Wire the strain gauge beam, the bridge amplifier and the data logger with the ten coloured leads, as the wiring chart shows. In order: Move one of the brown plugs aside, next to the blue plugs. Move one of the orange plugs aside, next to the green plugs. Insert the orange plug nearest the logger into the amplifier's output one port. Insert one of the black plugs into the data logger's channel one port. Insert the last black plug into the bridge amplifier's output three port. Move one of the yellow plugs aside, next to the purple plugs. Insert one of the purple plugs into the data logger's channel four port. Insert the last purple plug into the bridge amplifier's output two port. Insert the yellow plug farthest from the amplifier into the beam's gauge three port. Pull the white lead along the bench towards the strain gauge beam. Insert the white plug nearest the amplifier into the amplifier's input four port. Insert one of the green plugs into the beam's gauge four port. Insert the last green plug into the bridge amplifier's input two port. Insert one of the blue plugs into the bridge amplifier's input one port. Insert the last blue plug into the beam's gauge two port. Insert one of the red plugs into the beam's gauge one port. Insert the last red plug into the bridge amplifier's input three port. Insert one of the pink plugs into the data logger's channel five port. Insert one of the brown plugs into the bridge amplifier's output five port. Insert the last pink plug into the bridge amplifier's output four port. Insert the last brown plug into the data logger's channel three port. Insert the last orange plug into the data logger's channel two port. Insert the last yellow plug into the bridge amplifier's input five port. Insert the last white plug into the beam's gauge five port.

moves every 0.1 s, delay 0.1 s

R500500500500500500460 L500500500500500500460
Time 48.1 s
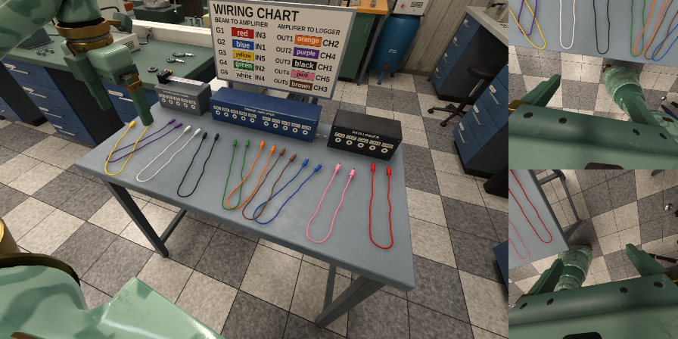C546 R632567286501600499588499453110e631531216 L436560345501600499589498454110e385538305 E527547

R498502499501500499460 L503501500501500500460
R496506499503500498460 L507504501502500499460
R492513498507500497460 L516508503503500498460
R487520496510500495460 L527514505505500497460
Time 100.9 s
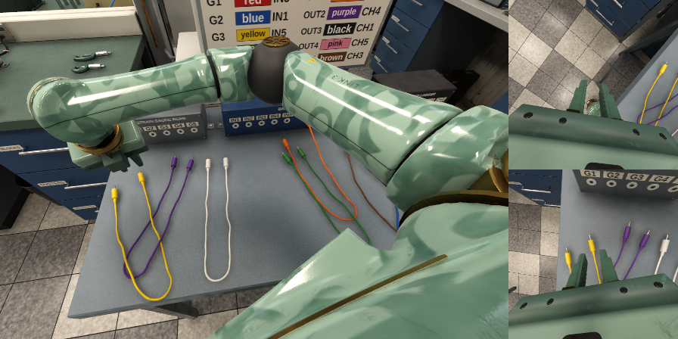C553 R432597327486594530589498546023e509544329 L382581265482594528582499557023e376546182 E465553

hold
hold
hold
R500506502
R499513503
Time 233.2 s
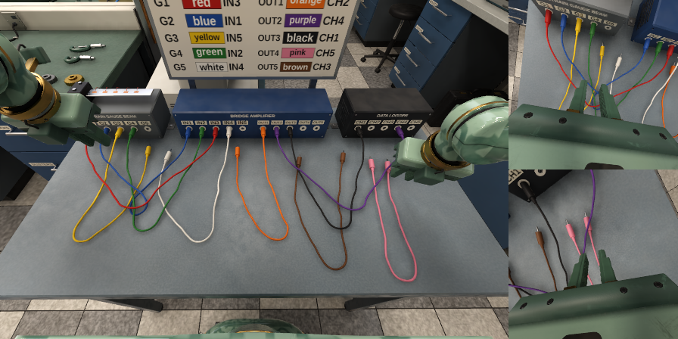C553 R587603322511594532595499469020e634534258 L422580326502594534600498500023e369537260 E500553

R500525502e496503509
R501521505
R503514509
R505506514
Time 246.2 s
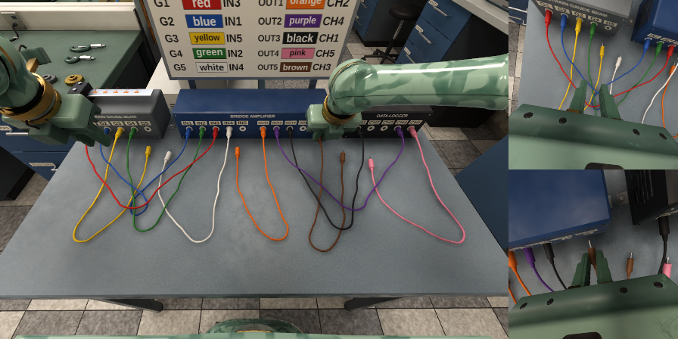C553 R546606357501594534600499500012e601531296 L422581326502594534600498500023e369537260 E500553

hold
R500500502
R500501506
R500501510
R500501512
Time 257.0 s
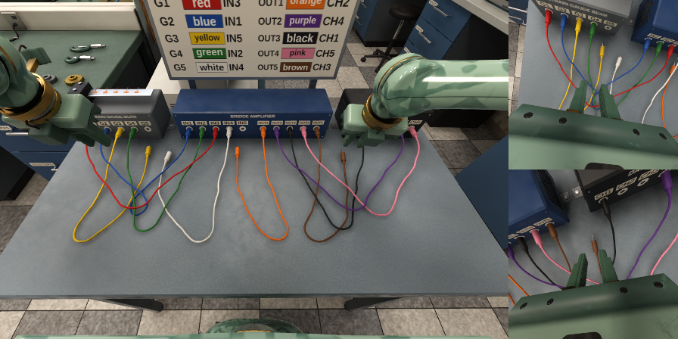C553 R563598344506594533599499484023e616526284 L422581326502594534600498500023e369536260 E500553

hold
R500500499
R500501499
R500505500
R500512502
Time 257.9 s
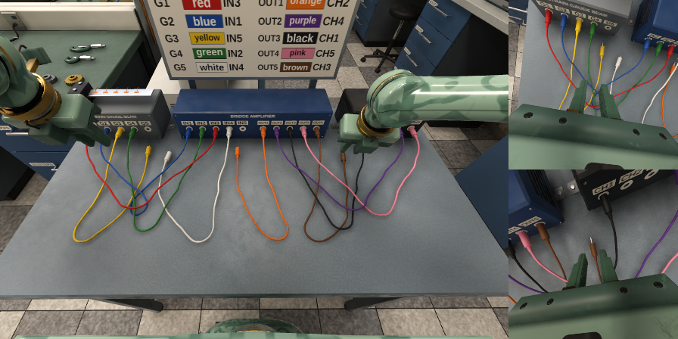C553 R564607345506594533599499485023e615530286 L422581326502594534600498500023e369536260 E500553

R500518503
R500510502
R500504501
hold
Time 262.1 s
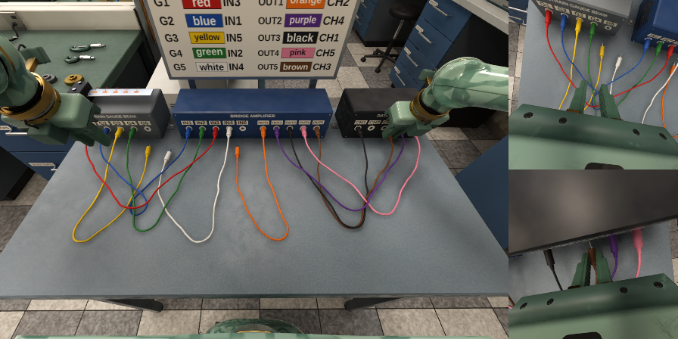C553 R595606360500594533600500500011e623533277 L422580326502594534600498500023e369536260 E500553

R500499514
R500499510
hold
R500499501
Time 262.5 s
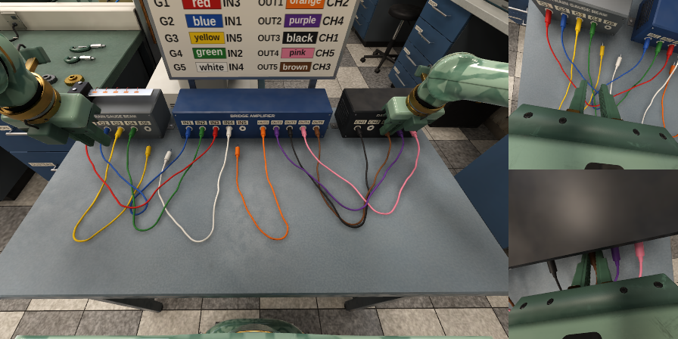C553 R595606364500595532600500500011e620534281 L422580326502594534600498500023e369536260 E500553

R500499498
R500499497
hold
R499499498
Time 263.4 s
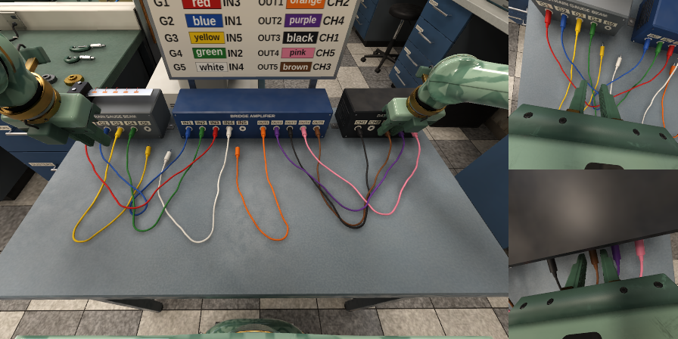C553 R595606363501594534600499500025e621534279 L422580326502594534600498500023e369536260 E500553

R501499499
R501494498
R500488495
R497481492
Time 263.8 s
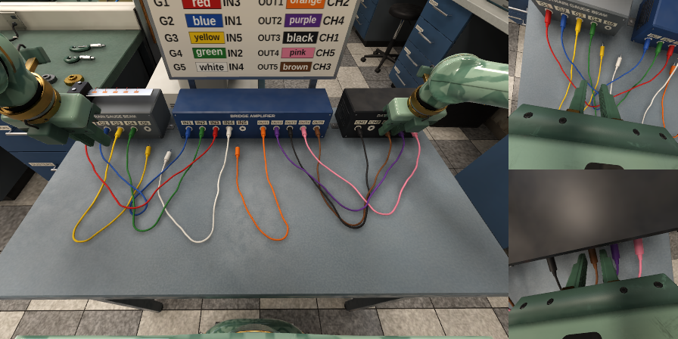C553 R595605362501594534600499500023e622534279 L422580326502594534600498500023e369536260 E500553

R491476490
R480479489
R468485489
R457490490e488488513
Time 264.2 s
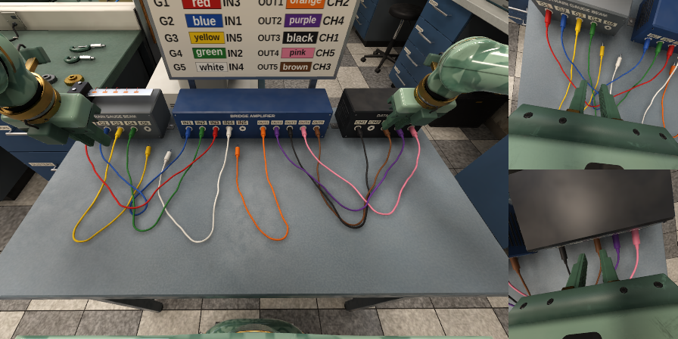C553 R591597358501594534600499500023e623530276 L422580326502594534600498500023e369536260 E500553

R450492490499499500500
R448492490
R449492490
R448493490
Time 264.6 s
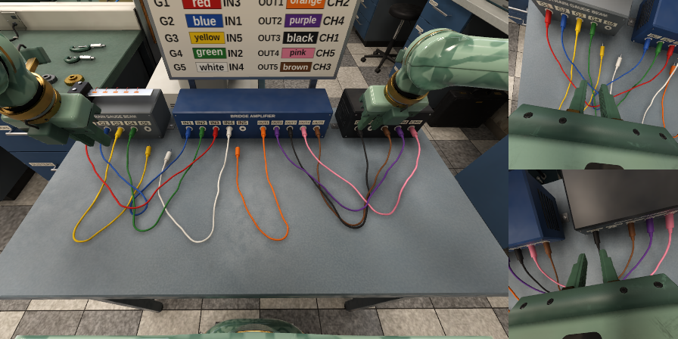C553 R571593354501594533600499500023e617525283 L422580326502594534600498500023e369536260 E500553

R446496490
R446498492500499500500
R446499494
R446501495
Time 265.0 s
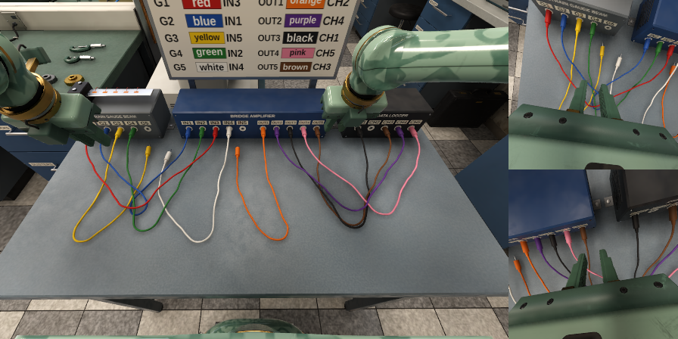C553 R548591351501594533600499501023e605522292 L422580326502594534600498500023e369536260 E500553

R446503496e458495520
R447504497e455496518
R447505498
R448507498501499500500
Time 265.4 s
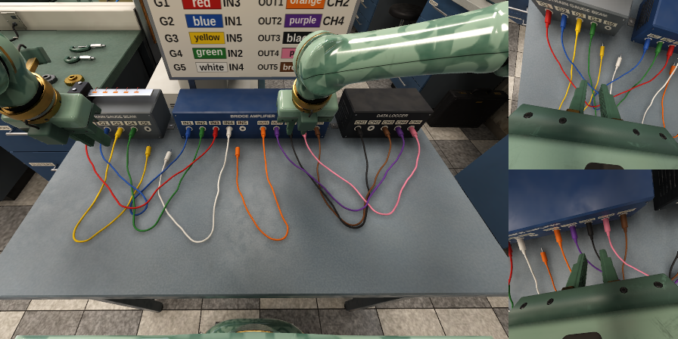C553 R525593349501594533600499501023e587520301 L422581326502594534600498500023e369536260 E500553

R448507498
R453507498
R460507499
R467505500
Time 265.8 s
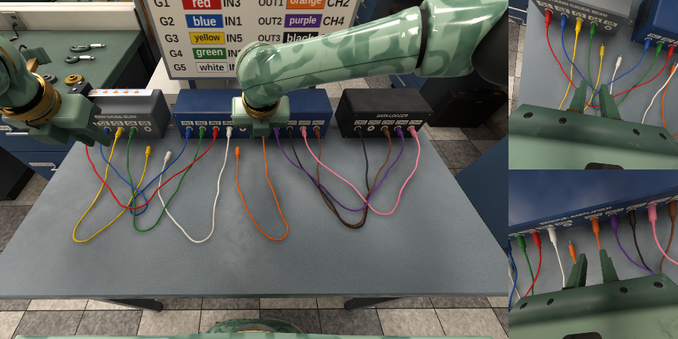C553 R503596348501594533600498502023e567522306 L422581326502594534600498500023e369536260 E500553

R475503500
R484502500
R491501500
hold
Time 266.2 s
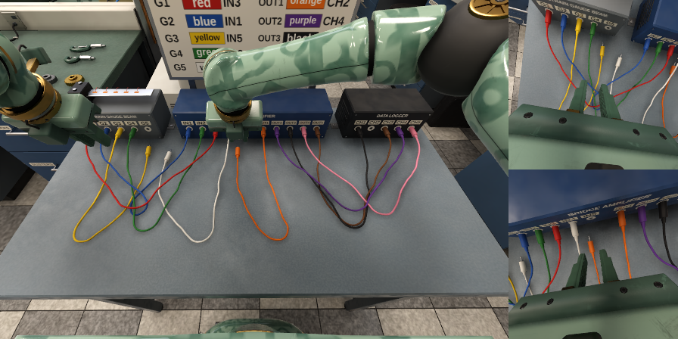C553 R492598348501594533600498502023e556525306 L422581326502594534600498500023e369536260 E500553

hold
R500499499
hold
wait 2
R501505500
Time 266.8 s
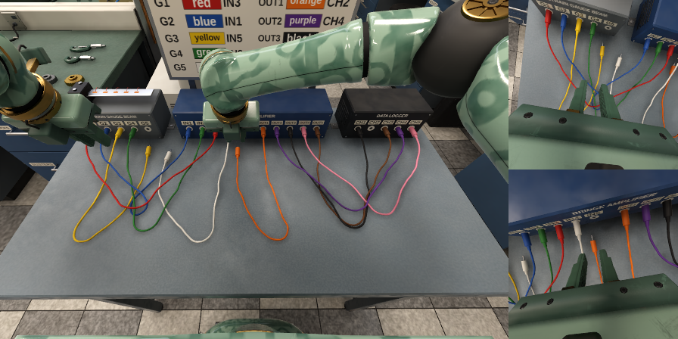C553 R490598348501594534600499502023e555525306 L422581326502594534600498500023e369536260 E500553

R502512501
R502522503
R501530506
R500530506
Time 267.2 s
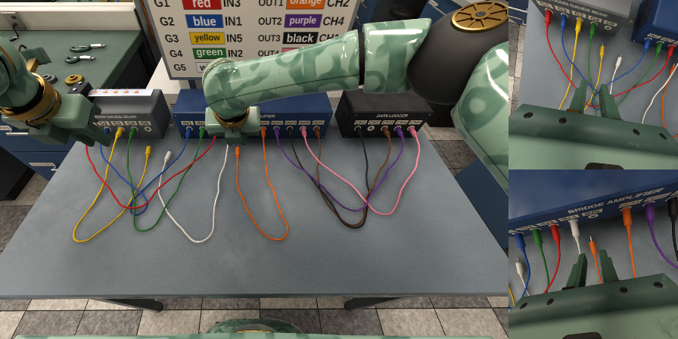C553 R491603349501594534600499502023e555529307 L422581326502594534600498500023e369536260 E500553

R499524505
R500516503
R500510502
R500504501
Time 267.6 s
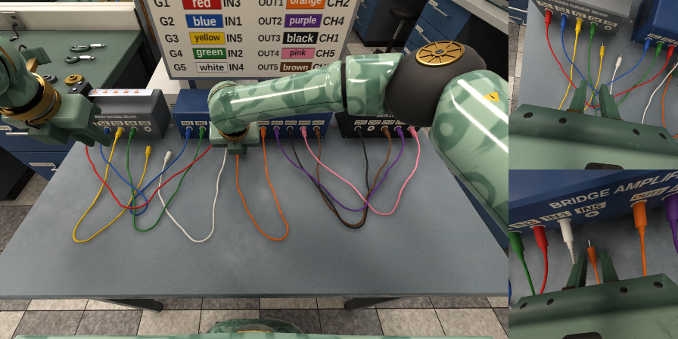C553 R491614351501594533600499502023e553537307 L422581326502594534600498500023e369536260 E500553

hold
hold
R500500499500500500477
hold
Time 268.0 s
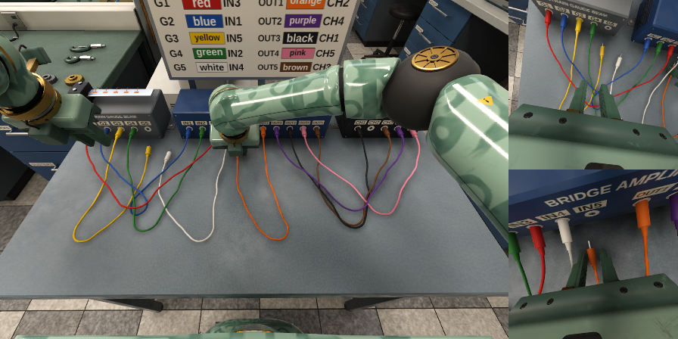C553 R491615352501594534600499502023e553537307 L422581326502594534600498500023e369536260 E500553

hold
hold
R501498499
R501493498
R500487497
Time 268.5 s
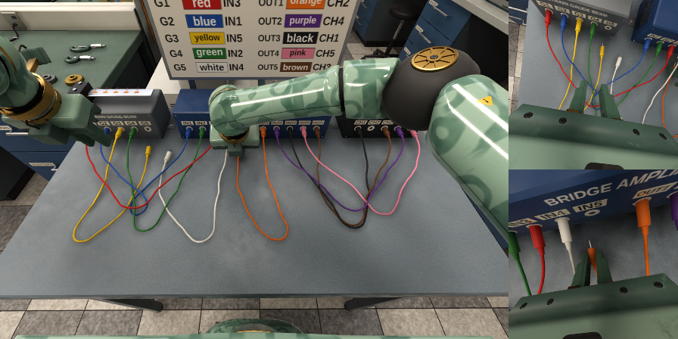C553 R491615352501594534600499502012e553537307 L422581326502594534600498500023e369536260 E500553

R500478495
R500470493e505476499
R501465492
R501466491
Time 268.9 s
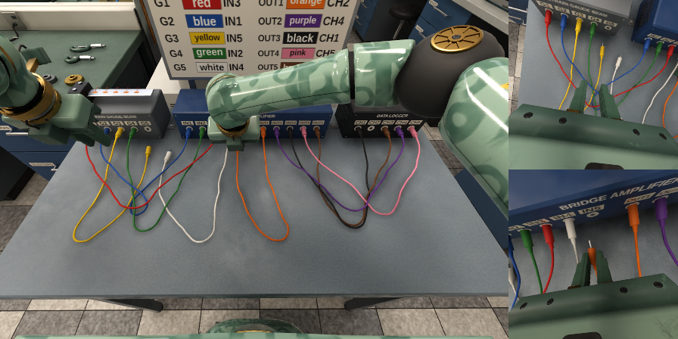C553 R491607350500594534600499502012e554531307 L422581326502594534600498500023e369536260 E500553

R500470493
R500475495
R500483497
R500490498
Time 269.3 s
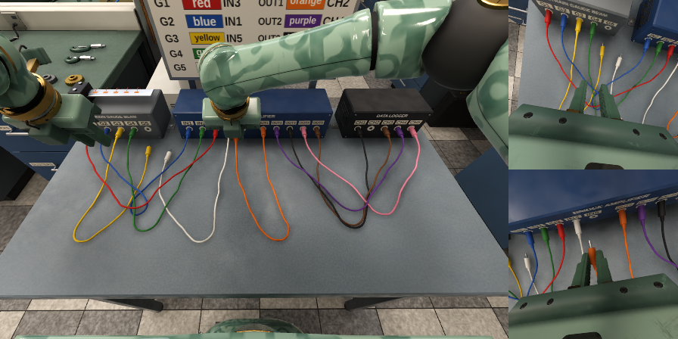C553 R491594347501594534600499502012e556522306 L422581326502594534600498500023e369537260 E500553

R500495499
hold
hold
R507499498
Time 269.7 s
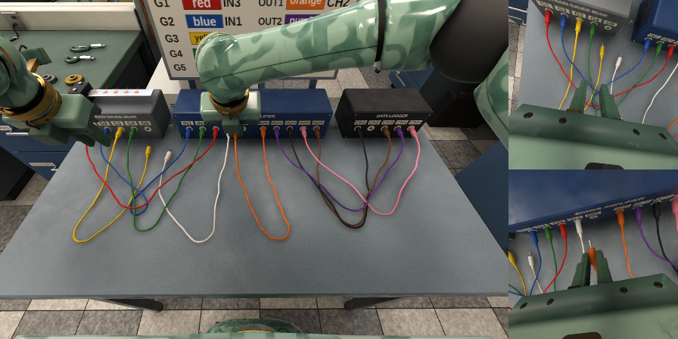C553 R491591346501594534600499502012e557520305 L422581326502594534600498500023e369537260 E500553

R515498496
R527497493
R539497491500501500500
R548496490
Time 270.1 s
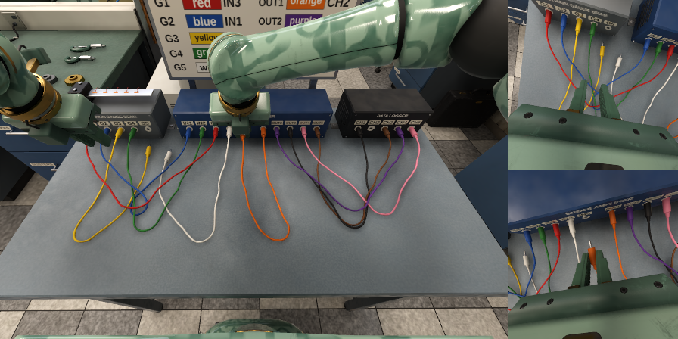C553 R497591345501594534600499502012e563519305 L422581326502594534600498500023e369537260 E500553

R553496491
R556496492
R557497493
R558498495
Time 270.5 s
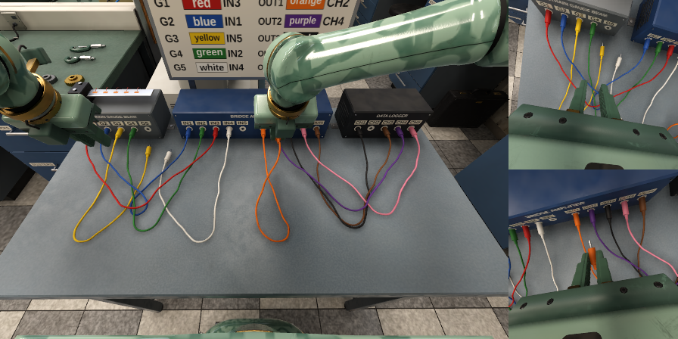C553 R516589342500594534600499501012e584516301 L422581326502594534600498500023e369537260 E500553

R558498496499501500500
R558499499
R558501502
R558503506
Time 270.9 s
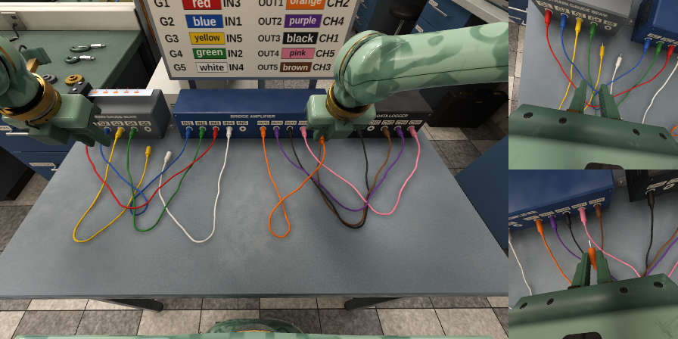C553 R543589340500594534600500501012e606518291 L422581326502594534600498500023e369537260 E500553

R556504509
R556505512
R555506513e522510476
R549511513500501499500e516508481
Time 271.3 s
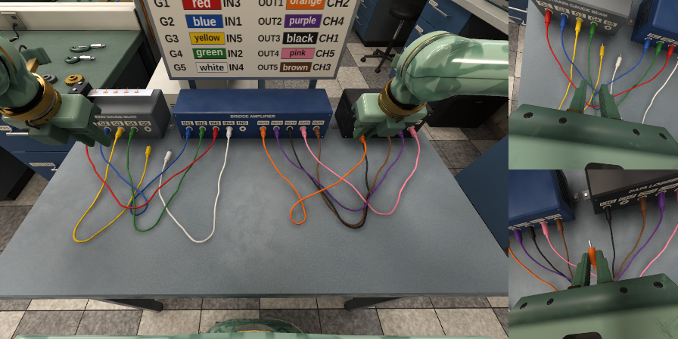C553 R567590344500594533600500501012e621524278 L422581326502594534600498500023e369537260 E500553

R539516513
R526525513
R513531512
R503526514
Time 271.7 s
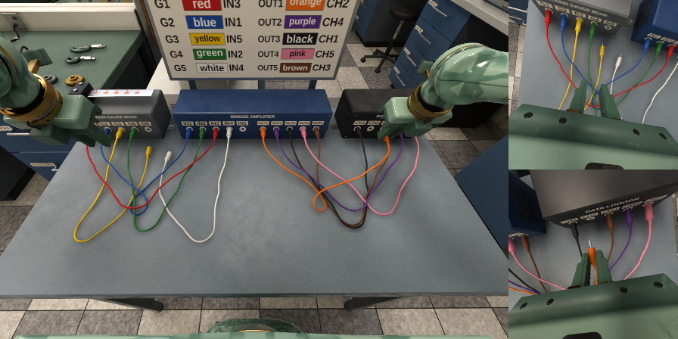C553 R585598350501594533600499500012e625529274 L422581327502594534600498500023e369537260 E500553

R500518515
R499509513
R499503510
R499500506
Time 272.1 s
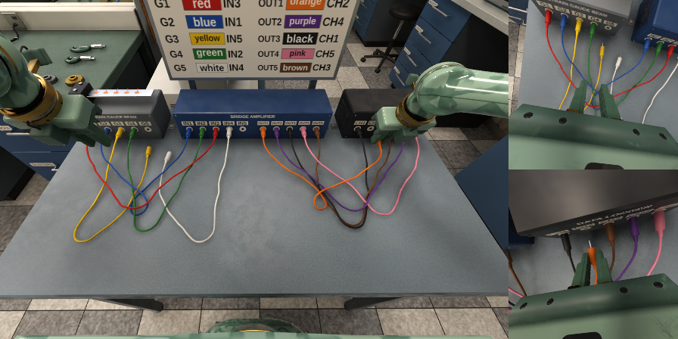C553 R586607355501594533600499500012e622533278 L422581326502594534600498500023e369537260 E500553

hold
hold
R500499499
hold
hold
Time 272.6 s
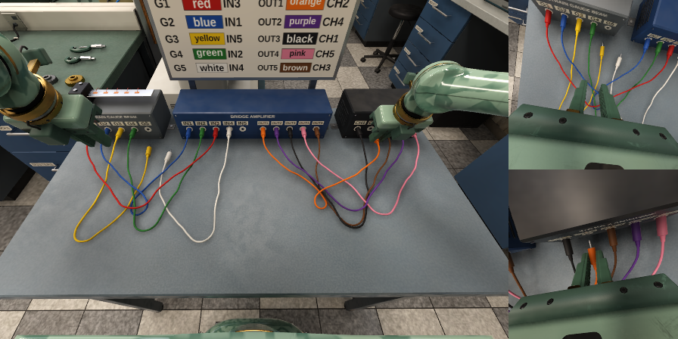C553 R586607357501594533600499500012e621533279 L422581326502594534600498500023e369537260 E500553

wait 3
R500499503
R500499506
R499499510
R499499512
R500499513
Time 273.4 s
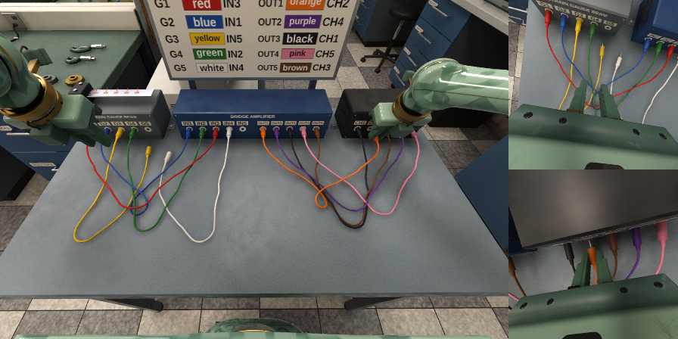C553 R586607360501594533600499500012e620533281 L422581326502594534600498500023e369537260 E500553

R500499513
R500499510
hold
R501499501
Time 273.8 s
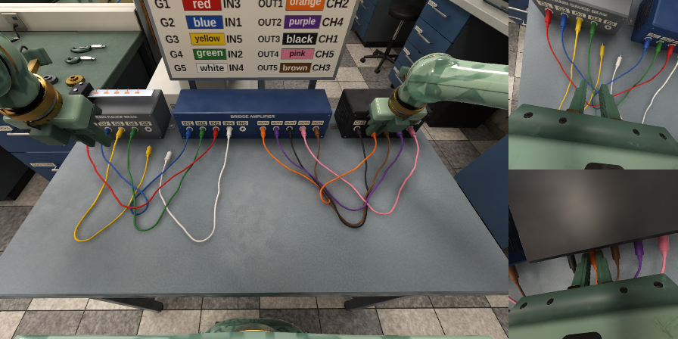C553 R585607364501595532600499500012e617534284 L422581327502594534600498500023e369537261 E500553

R501498498
R501498498
hold
hold
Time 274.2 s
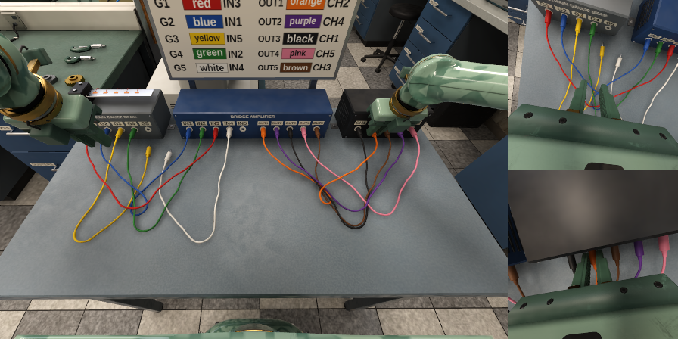C553 R585607363501594533600499500012e618533283 L422581326502594534600498500023e369537260 E500553

R500498498501500500514
R500498498501500500511
hold
hold
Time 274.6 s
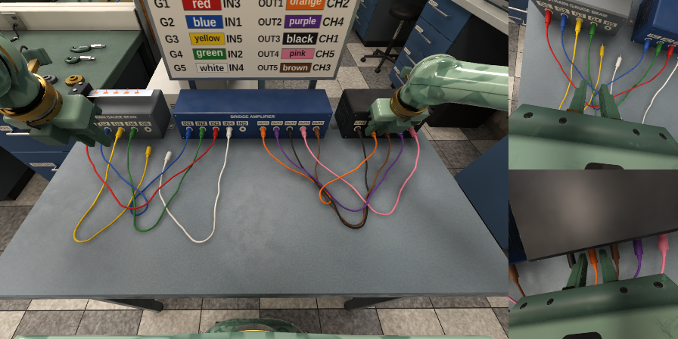C553 R586607363501594534600499500023e618534283 L422581326502594534600498500023e369537260 E500553

R500497499 L501502502500499500500
R500491497 L502505505
R499481490 L504511512500497500500
R498471481e511483486 L506518521500495500500
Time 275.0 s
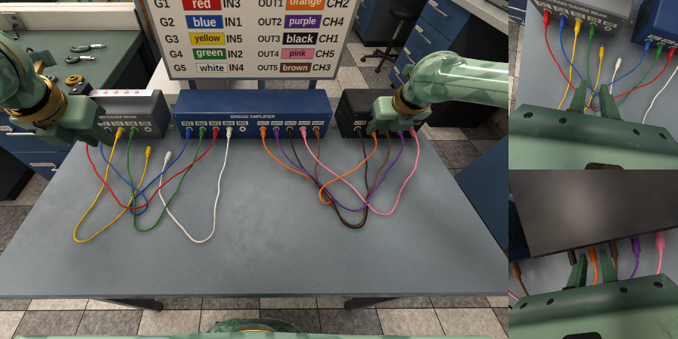C553 R586604362501594534600499500023e619533282 L422583328502594534600498501023e369537261 E500553

R498466470 L507523528500494500500
R497469458 L507524530501494500500
R496473453 L508522527501494500500
R496477454 L507518522501495501500
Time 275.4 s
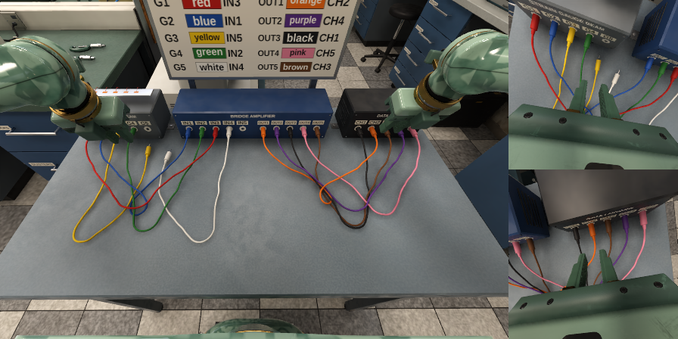C553 R584590347501594535600499500023e626526272 L425592340499594533599498510023e374541271 E500553

R496481461 L505513516501497500500
R496484468 L503508511501498500500
R497489476 L501504506
R498493484
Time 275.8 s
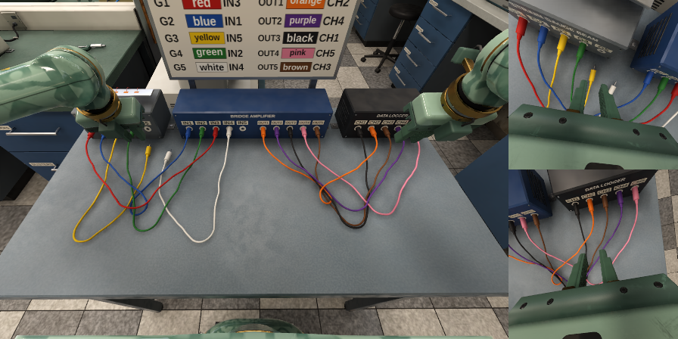C553 R583582332501594535600499500023e632525261 L427597346497594534599498514023e379544277 E500553

R498496491
R499498496
hold
hold
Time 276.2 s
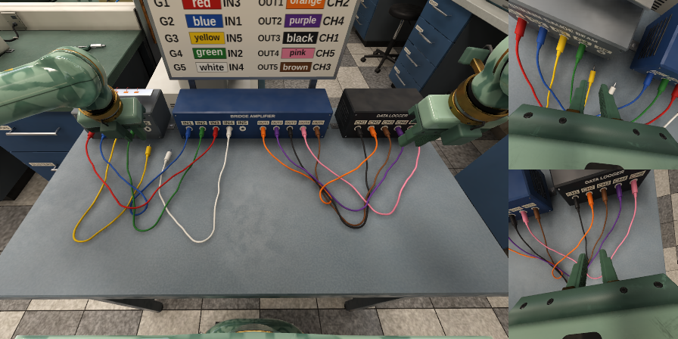C553 R582581329501594534600499500023e633525258 L427597347497594534599498514023e379544277 E500553

L500505500
L499513501
L499523503
L499529505500501500500
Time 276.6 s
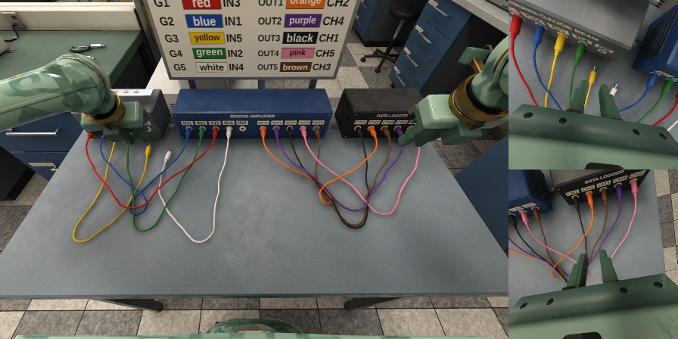C553 R582581329501594534600499500023e633525258 L427601347497594534599498514023e380545277 E500553

L500529505
L500525504
L500518502
L500511502
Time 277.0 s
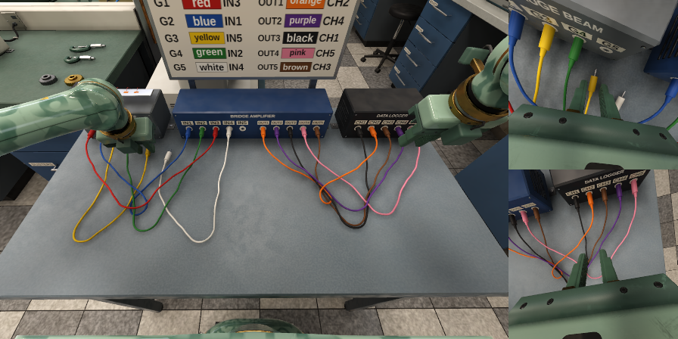C553 R582581329501594534600499500023e633525258 L427613349497594534599498514023e382551278 E500553

hold
hold
L500500499500500500477
hold
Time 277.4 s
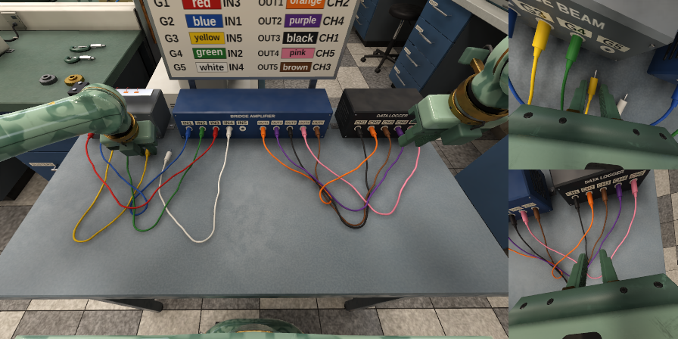C553 R582581329501594534600499500023e633525258 L427615350497594534599498513022e382552279 E500553

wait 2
L500499500
L500494499
L500486497
L501474494
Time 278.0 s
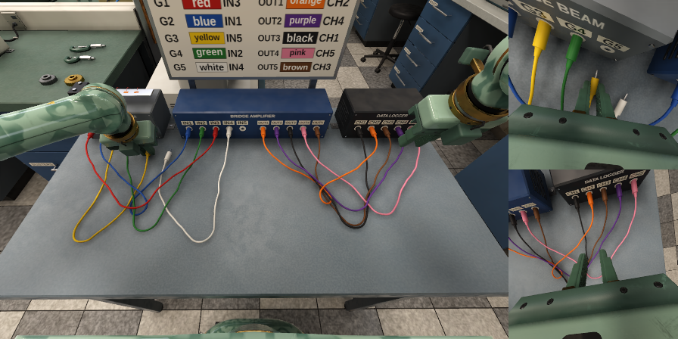C553 R582581329501594534600499500023e633525258 L427614349497594534599498513012e382552279 E500553

L502464492500501500500
L506460490
L511462489500501500500
L524471487499502500500
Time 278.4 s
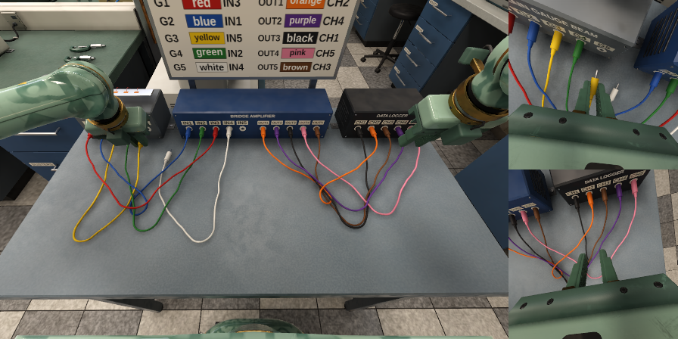C553 R582581329501594534600499500023e633525258 L428601346497594534599498513012e380546277 E500553

L536480486499502500500
L546488486500502500500
L552492487500503500500
L554495491500503500500
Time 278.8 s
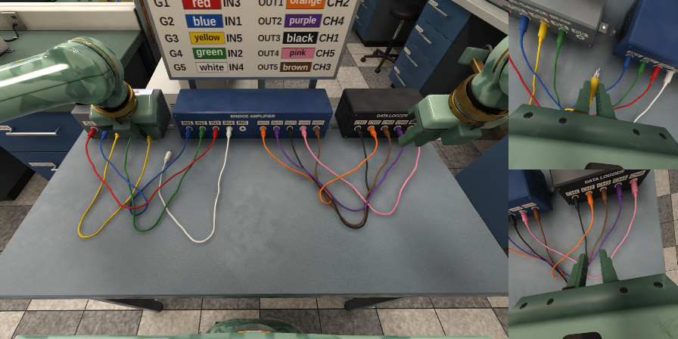C553 R582581329501594534600499500023e633525258 L442592341498594534599498510012e384542283 E500553

L555498495499503500500
L555500501
L554502504500502499500
L553503508501503499500
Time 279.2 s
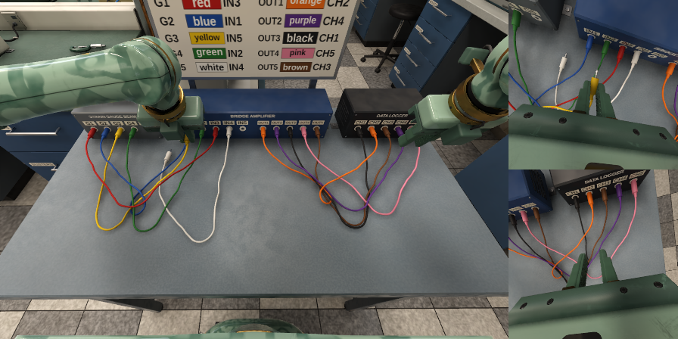C553 R582581329501594534600499500023e633525258 L465591339499594533600499506012e399540295 E500553

L553505511501503499500
L547510514500503500500
L537515515
L522522514501502499500
